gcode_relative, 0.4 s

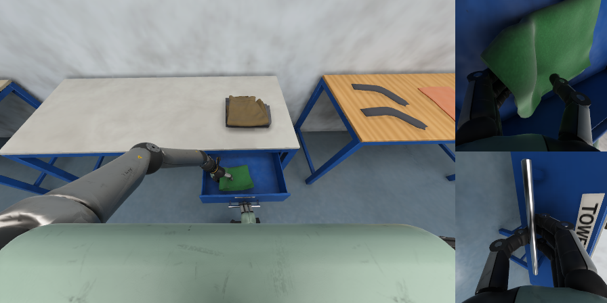R 323 -95 649, 83 11 -54, 55 1 84, 0, tips 0 -2 142, 23 2 144, 0 9 147, -23 -2 142. L 488 15 647, -2 -42 -91, -20 -89 41, 55, tips 0 42 148, 23 -31 146, 0 -31 147, -23 -30 147. Base. Head 0 58. Camera 124 -1 1563, 53 0 -85, 0 -100 0

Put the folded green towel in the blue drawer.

T2 G91 G1 X0.2 Y1.5 Z0.7 A0.0 B0.1 C0.5 S69.0
T2 M100 (thumb) 0.0 4.8 -1.1
